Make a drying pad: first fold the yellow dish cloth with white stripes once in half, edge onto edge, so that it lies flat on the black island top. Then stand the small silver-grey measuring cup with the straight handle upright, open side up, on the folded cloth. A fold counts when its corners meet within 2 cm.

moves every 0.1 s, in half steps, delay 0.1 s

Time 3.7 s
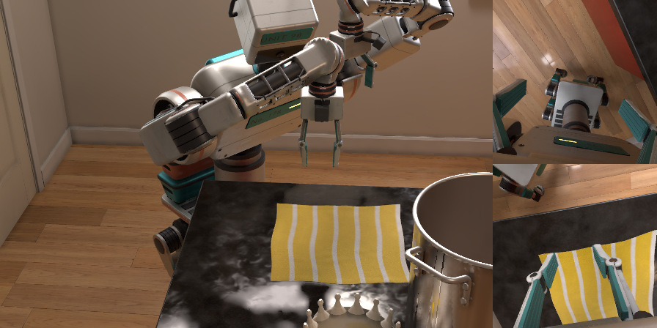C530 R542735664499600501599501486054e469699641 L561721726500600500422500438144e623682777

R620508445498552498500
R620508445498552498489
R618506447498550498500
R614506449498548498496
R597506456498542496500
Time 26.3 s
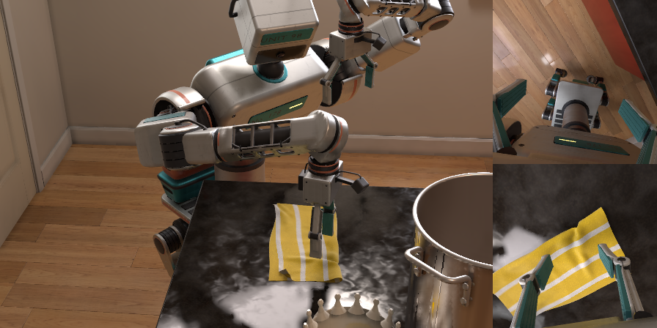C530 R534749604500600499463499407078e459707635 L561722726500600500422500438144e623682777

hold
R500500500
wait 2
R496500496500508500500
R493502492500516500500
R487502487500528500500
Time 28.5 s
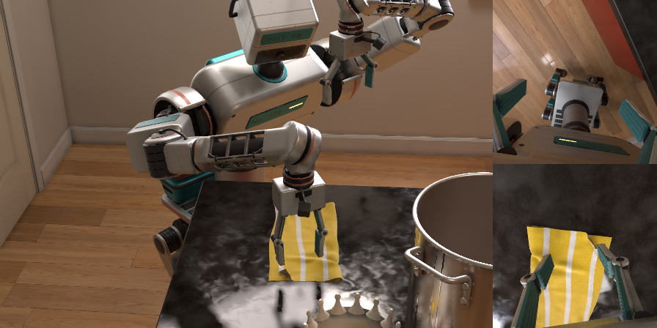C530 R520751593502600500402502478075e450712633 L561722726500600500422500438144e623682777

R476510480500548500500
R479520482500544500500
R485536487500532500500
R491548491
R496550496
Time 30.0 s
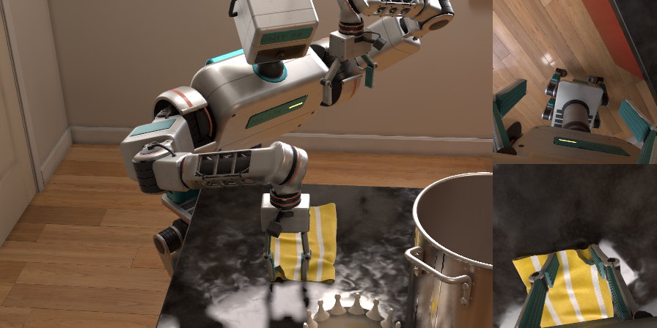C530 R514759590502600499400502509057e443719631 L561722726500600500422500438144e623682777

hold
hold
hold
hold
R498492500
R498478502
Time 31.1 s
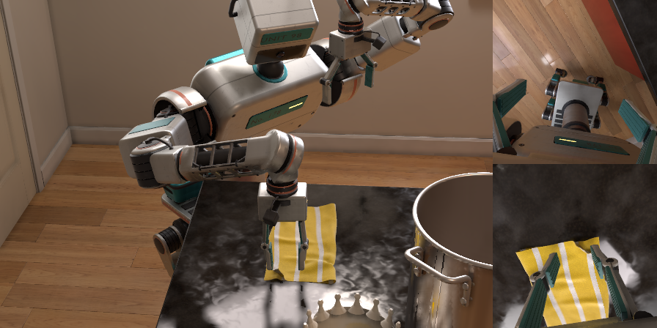C530 R514751591503600499400503509054e443714632 L561721727500600500422500438144e623682777

hold
hold
hold
R500500500
hold
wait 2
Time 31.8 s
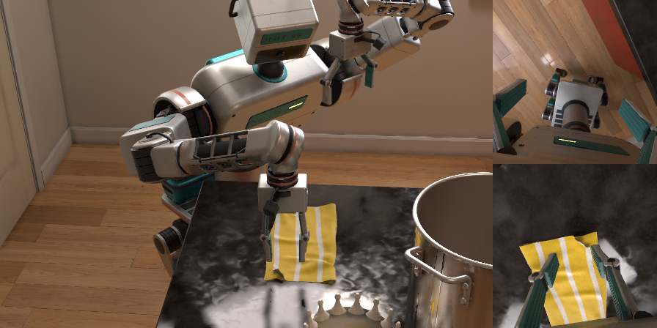C530 R514749592503600499400503509057e444713632 L561721726500600500422500438144e623682777

hold
R500502500500492500497
R498502498500486500500
R496502498500476502500
R494502496500468502492
R494502496500462502500
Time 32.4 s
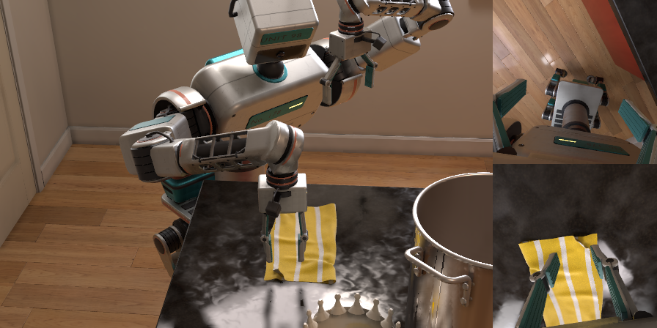C530 R513749592502600499400502499046e443712633 L561721726500600500422500438144e623682777

R494502496500460502496
R494502496500460502500
R492502497500460500495
R492502499500460500500
R492502499500458500496
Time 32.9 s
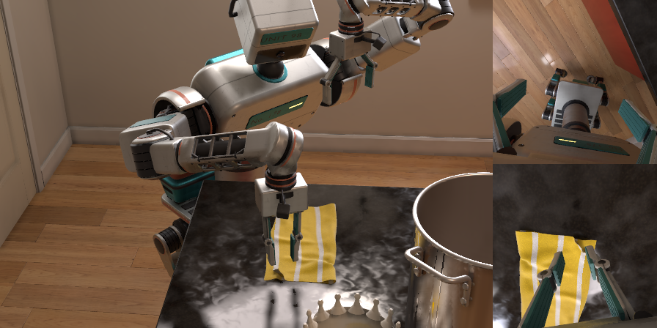C530 R512749591502600500404502472037e443711633 L561721726500600500422500438144e623682777

R494502496500458502500
R494502496498458502496
R494504496498460502500
R492506497500462502500
R494520498500468502500
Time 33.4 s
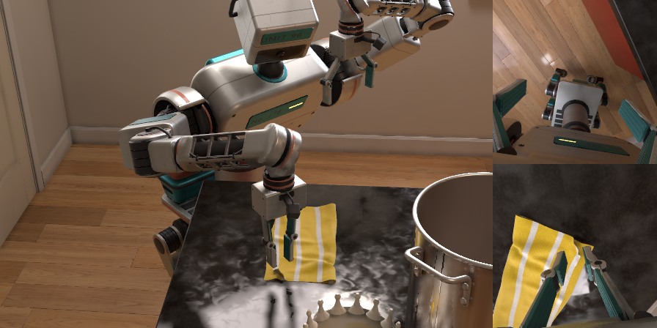C530 R510750591500600500415500447029e442710633 L561721726500600500422500438144e623682777

R496536498500478500500
R498546500500486500500
R498542498
R498528500
hold
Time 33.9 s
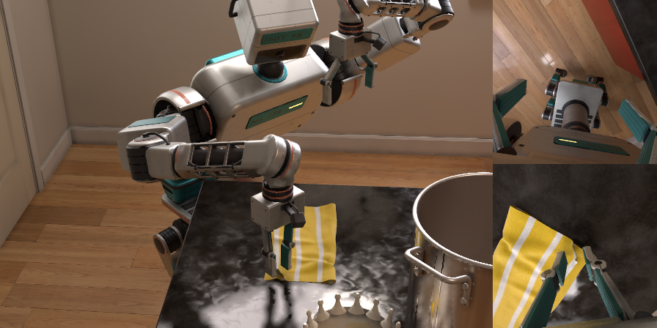C530 R510757590500600500421500438029e440713632 L561722726500600500422500438144e623682777

hold
R500502500500500500483
hold
hold
hold
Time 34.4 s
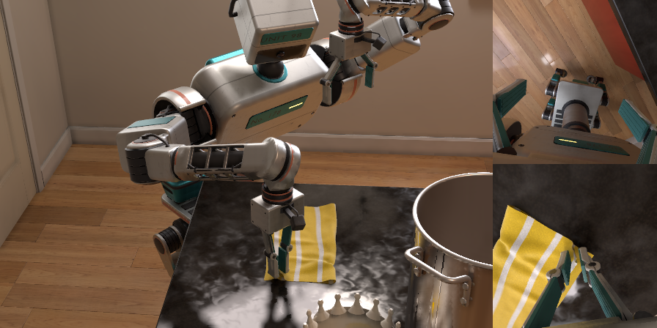C530 R510757590500600500421500438012e440714632 L561722726500600500422500438144e623682777

R500500500500500500488
hold
R502498500
hold
hold
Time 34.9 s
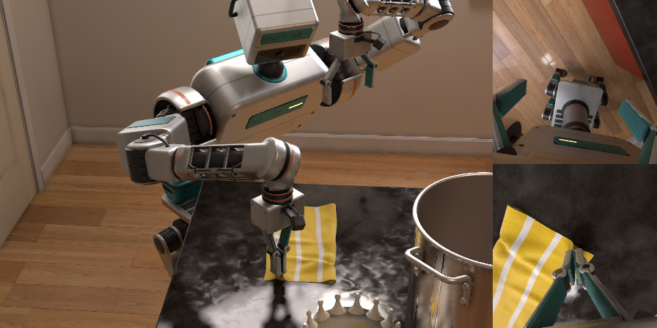C530 R510757590500600500421500438001e440714632 L561722726500600500422500438144e623682777

hold
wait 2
R504484502
R510468505
R519450509500504500500
R527438512500508500500
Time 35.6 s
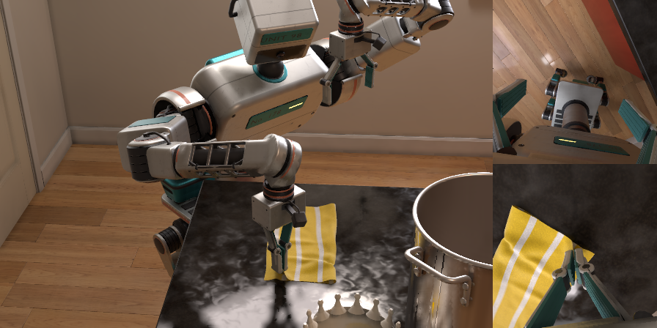C530 R511753591500600500421500438001e442711633 L561722726500600500422500438144e623682777

R537430515500512500500
R546424519500516500500
R552424522500520500500
R552424524498524500500
R546432523498524500500
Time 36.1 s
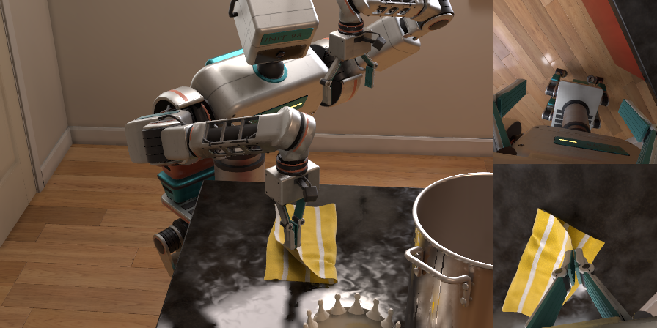C530 R519739594500600500415500447001e452702636 L561722726500600500422500438144e623682777

R538438521500520500500
R523446514500514500500
R513454509
R504470504500506500500
hold
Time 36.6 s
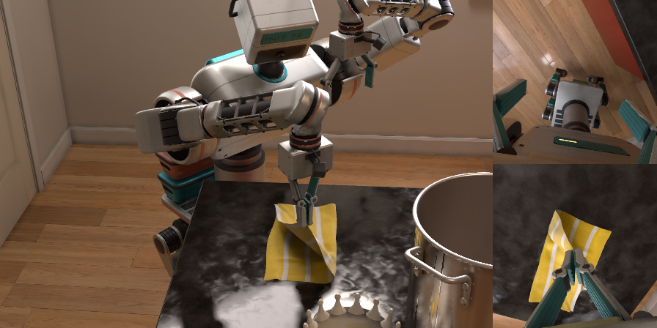C530 R524729597500600500410500456001e459696641 L561722726500600500422500438144e623682777

R500494500500502500500
hold
hold
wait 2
R482510495500496500500
R465518491500490500500
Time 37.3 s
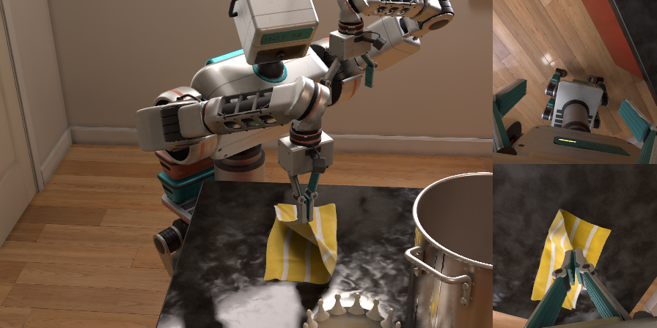C530 R524728597500600500410500456001e459695641 L561722726500600500422500438144e623682777

R447530484500486500500
R436538479502484500500e434532481
R436548477502484500500
R438556477502484500500
R446562480500484500500
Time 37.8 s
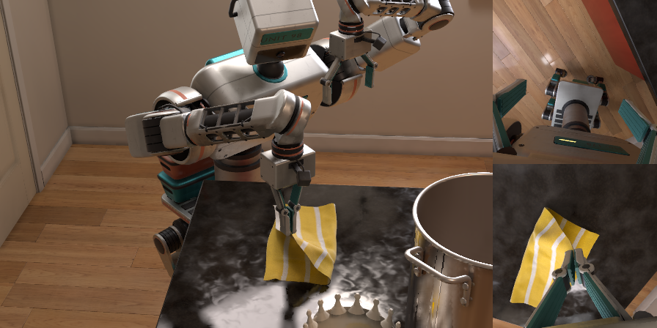C530 R513736594500600500415500447001e447701637 L561722726500600500422500438144e623682777

R455564483500484500500
R465562487500484500500
R473556488500486500500
R483540493
hold
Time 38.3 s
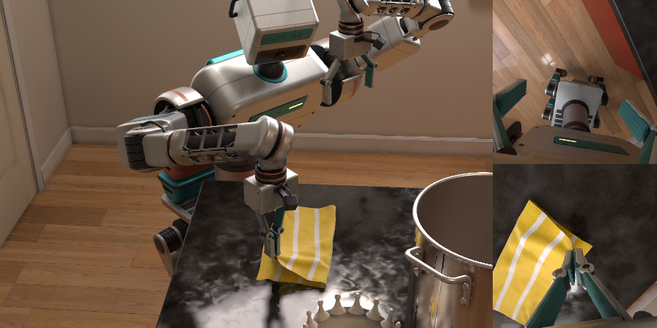C530 R506747591500600500421500439001e439708634 L561722726500600500422500438144e623682777

hold
hold
hold
hold
hold
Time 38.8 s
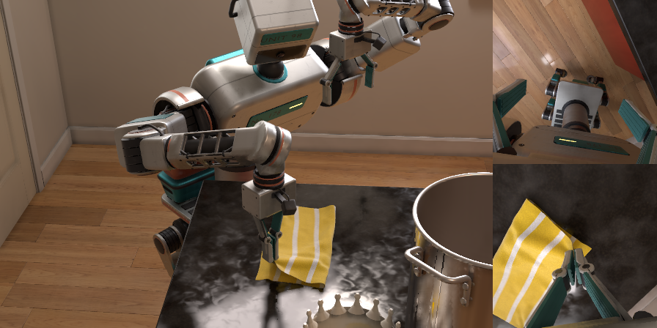C530 R506748591500600500421500439001e438709634 L561722726500600500422500438144e623682777

R498502498504502496500
R494506498507504491500
R492512497511506485500
R490516497515506481500
R488516497514508477500
R488518499516508477500
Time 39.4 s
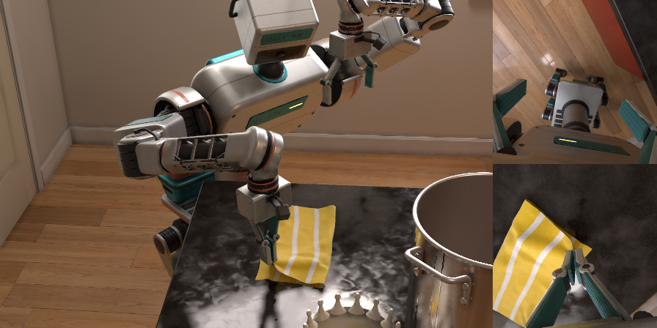C530 R504750590508600506420509441001e434713633 L561722726500600500422500438144e623682777

R488518497516508475500
R488518497516506475500
R490518497516504475500
R490520497518502475500
R490522497518500475500
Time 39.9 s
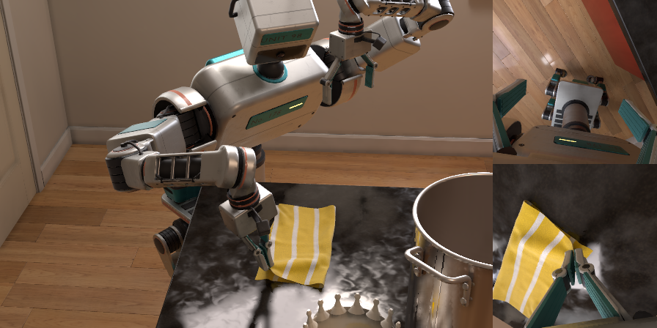C530 R502754590524596515420528447001e427720633 L561722726500600500422500438144e623682777

R492522495516500475500
R492518495514500479500
R494514496513500481500
R496510498
hold
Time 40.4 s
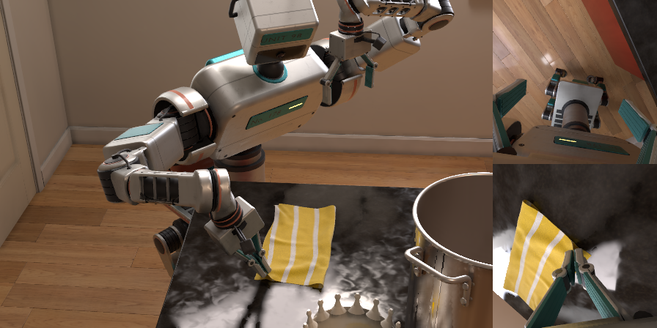C530 R501757589538589525426545450001e423726632 L561721726500600500422500438144e623682777

hold
hold
R500500500
hold
R500500500500500500513
hold
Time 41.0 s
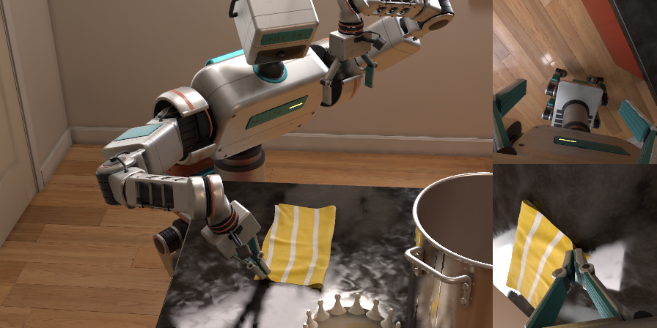C530 R500758589539588526427547451005e422727632 L561722726500600500422500438144e623682777

hold
hold
R498498498
R494486494
R487472493
R487460493496500504500
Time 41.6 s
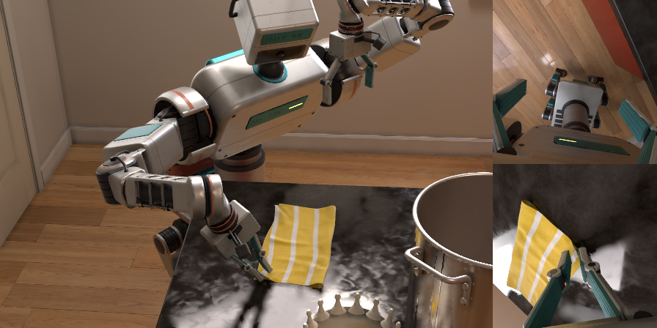C530 R500756588539588526427547451014e423726633 L561722726500600500422500438144e623682777

R492454497493500511500
R504462506489500517500
R517476515484500523500
R528486522482500529500
R532492526480500532500
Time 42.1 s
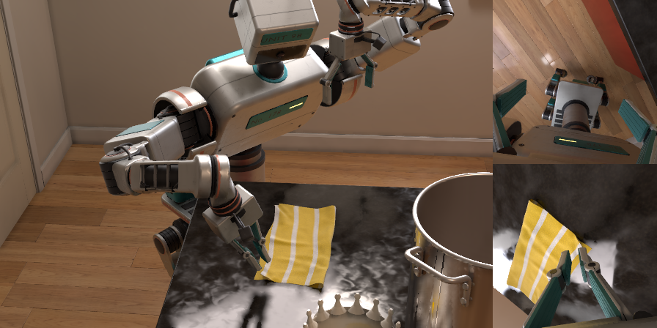C530 R501750590530594519422535448014e426720633 L561722726500600500422500438144e623682777

R534492527478500532500
R534492527478500532500
R534492527478500532500
R532494528480500530500
R528494524484500525500
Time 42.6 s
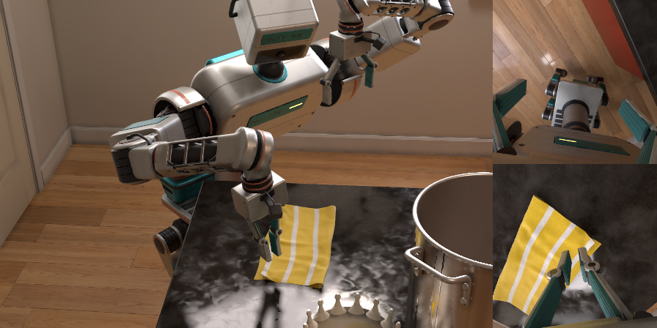C530 R507748595509599506417511445014e434712633 L561722726500600500422500438144e623682777

R521496516487500519500
R513496511493500513500
hold
hold
hold
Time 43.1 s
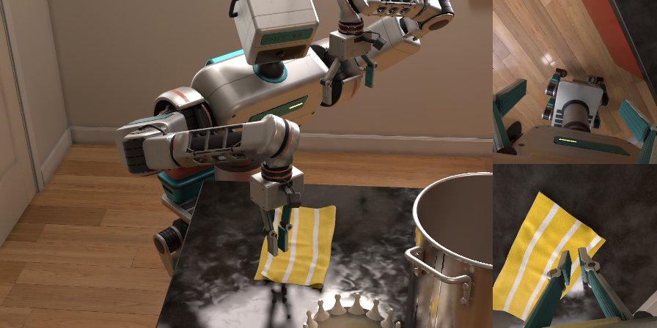C530 R510748597500600500417500445014e439709634 L561722726500600500422500438144e623682777

hold
R499516492496502504497
R499534486494502506500
R499552484
R499558490
R498552494
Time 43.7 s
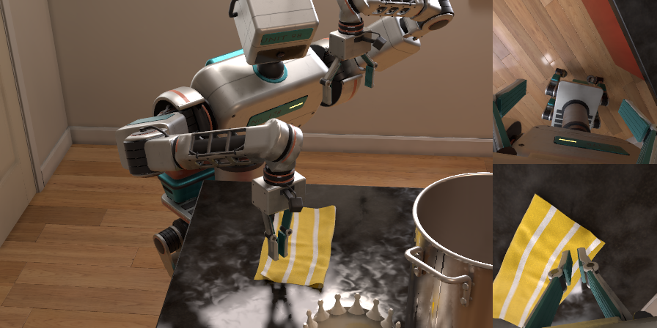C530 R510753595497600498416496445011e439712633 L561722726500600500422500438144e623682777

R498542498500500500508
R496526498
R494514496502500498515
R492506495
R489502493502500498509
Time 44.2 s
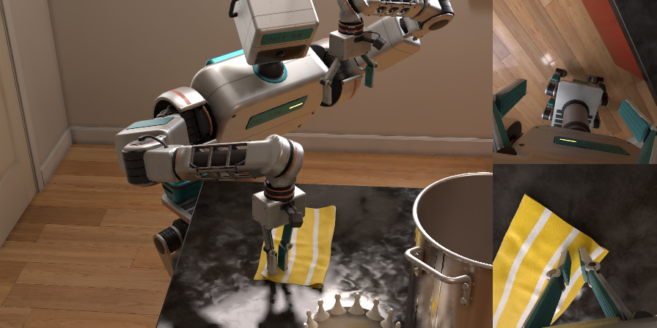C530 R509759595497600498416497445026e437715632 L561721726500600500422500438144e623682777

R489502493
R489502493502500498508
R489502493
R489502493500500498507
R489502493
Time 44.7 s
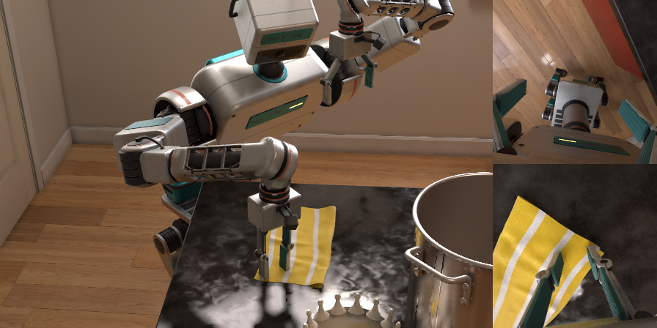C530 R507759594499600499416499445045e436716632 L561722726500600500422500438144e623682777

R489502493500500500500
hold
hold
hold
hold
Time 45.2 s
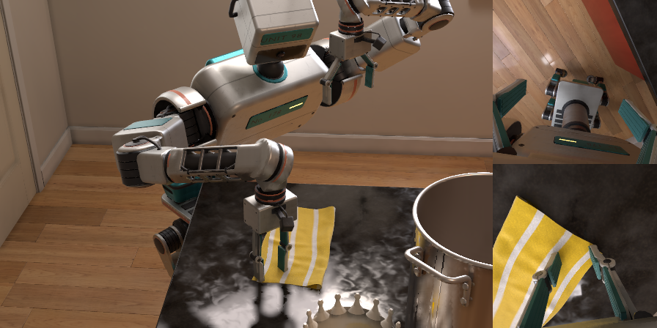C530 R506759593499600499416499445049e435716632 L561722726500600500422500438144e623682777

R500490502
R500476504
R503458510
R503444516
R506444520
R503454518
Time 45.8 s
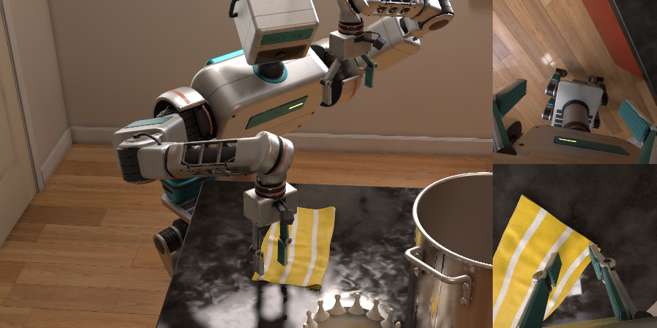C530 R506753594499600499416499445049e436711633 L561721726500600500422500438144e623682777

R503472512
hold
hold
hold
hold
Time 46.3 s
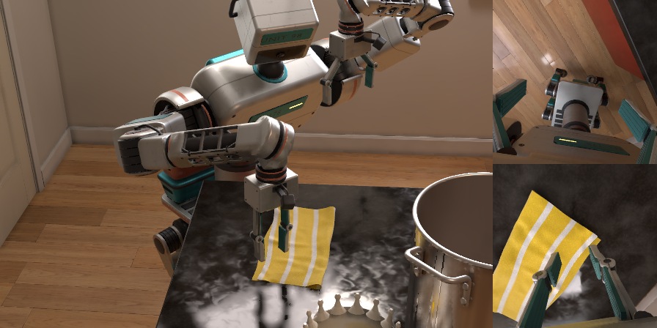C530 R506748596499600499416499445049e436709634 L561722726500600500422500438144e623682777

R506500520
R511500545
R522502581
R530504608
R536504630500500502500
R537504640500498502497
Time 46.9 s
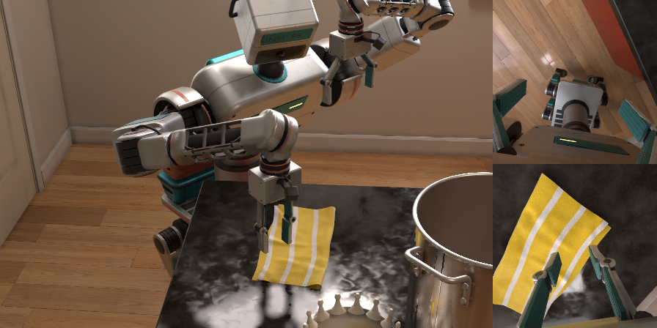C530 R510749608499600498416498445049e435710634 L561721726500600500422500438144e623682777

R537504646e517516493
R539504647
R540506649
R539506647500500502500
R537512640
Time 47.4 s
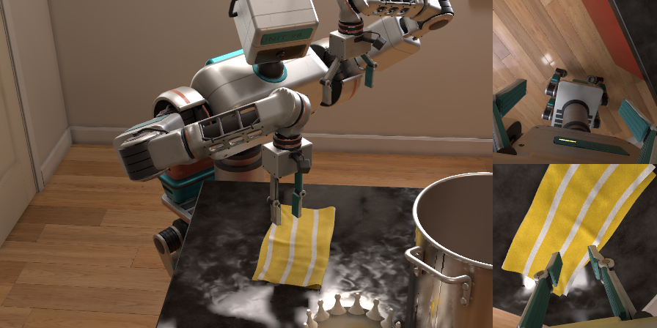C530 R517750636498600497417497445046e440712633 L561721726500600500422500438144e623682777

R531520622502498502500
R523536585
R514550547
R506550520502500500500
R503544508502500500496
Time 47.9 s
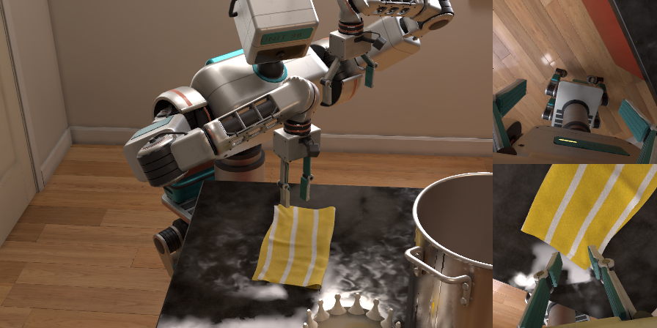C530 R522755655497600497417496444046e448717631 L561722726500600500422500438144e623682777

R502528504
R502514504500500500493
R504506502
R506504502500500502496
R506504504
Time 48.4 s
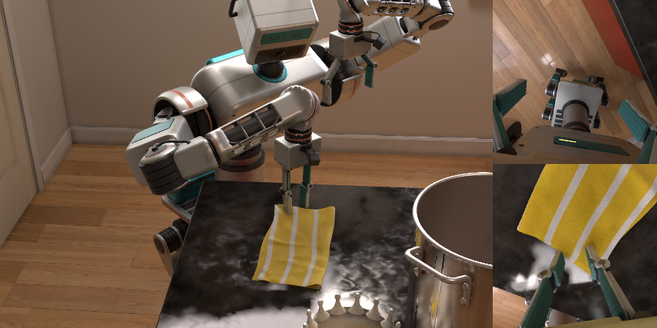C530 R523759656497600498417496444034e449719631 L561721726500600500422500438144e623682777

R506502504
hold
R502502502498500500500
hold
hold
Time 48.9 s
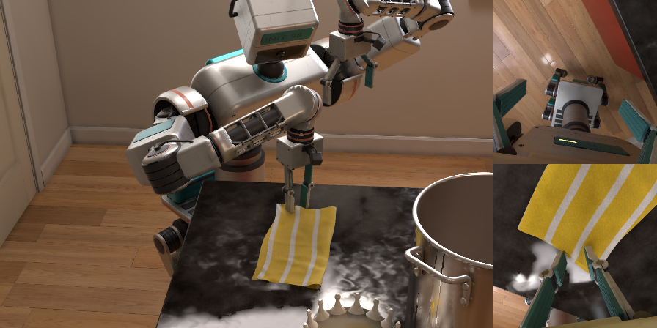C530 R523760656497600497417496444033e450719631 L561722726500600500422500438144e623682777

hold
R500486502
R500468504
R502444506500498500500
R509430507500494498512
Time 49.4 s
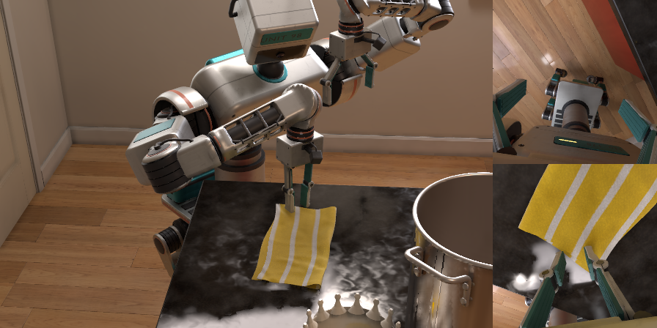C530 R523757656497600497417496444033e450716631 L561722726500600500422500438144e623682777

R538436497498482496500
R571452483497472492523
R600466470495462490500
R616474463495458486510
R621476461495454484500
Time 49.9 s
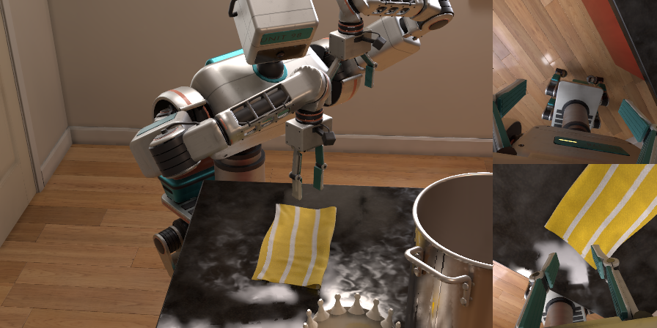C530 R534747654501600496426498432060e459709635 L561722726500600500422500438144e623682777

R623478458495454484511
R625480458493454485500
R625480456493454485510
R625480458493454483500e578500524
R625478458493454483511e580502528
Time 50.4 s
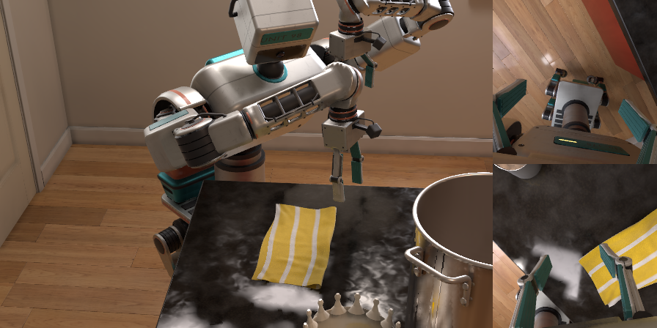C530 R558742646511599495450501413088e473706639 L561722726500600500422500438144e623682777

R625480458493454483500
R625480458493454483508
R619480459493454485500
R612482463495458484504
R592484469495466486500
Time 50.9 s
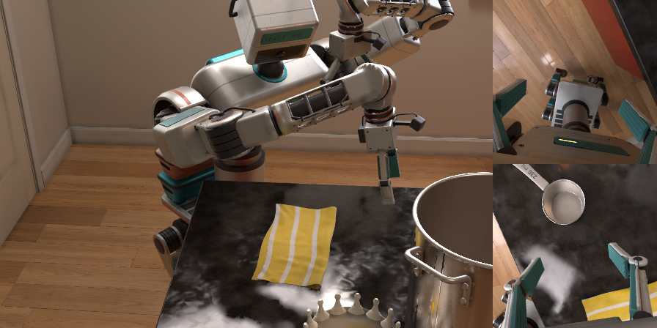C530 R581738639522598497479501402111e490705647 L561722726500600500422500438144e623682777

R570488477495474490500
R543494485
R521496492
R508498495498498496500
hold
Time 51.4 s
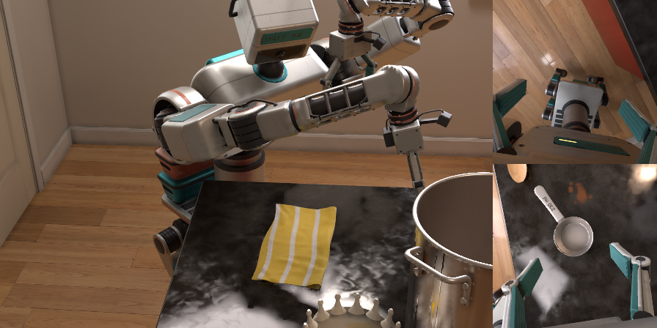C530 R592736635527596498493500400112e498705653 L561721726500600500422500438144e623682777

hold
hold
R510516501500500500497
R520532502500500500493
R532554502
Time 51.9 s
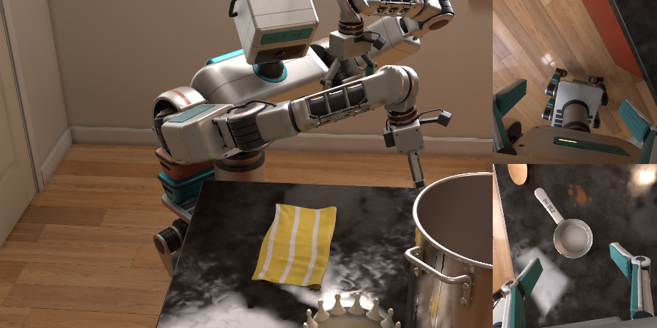C530 R593737635528596498493500400111e499706653 L561721726500600500422500438144e623682777

R540570501500500500494
R538578501
R532576500
R524568500
R518558499
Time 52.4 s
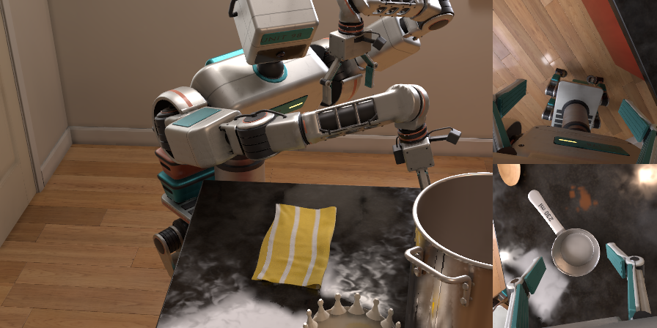C530 R600750635528596498493500400102e503714653 L561722726500600500422500438144e623682777

R512538499
R506522500500500500497
hold
R500502500500500500472
hold
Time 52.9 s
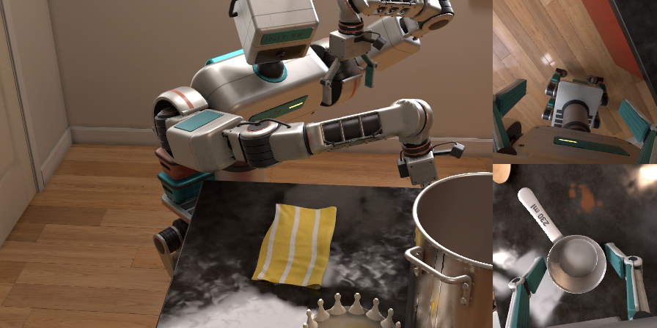C530 R602756635528596498493500400095e504717653 L561721726500600500422500438144e623682777

hold
hold
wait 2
R500480500
R496462500
R478444496
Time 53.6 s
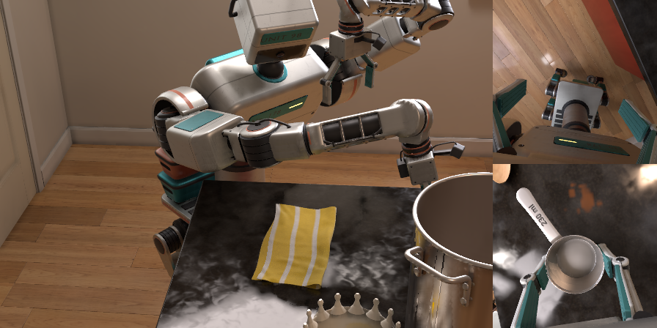C530 R601755635528596498493500400075e504715653 L561722726500600500422500438144e623682777

R451444492
R419460484
R392478478e390500426
R374492476e373514419
R366498476
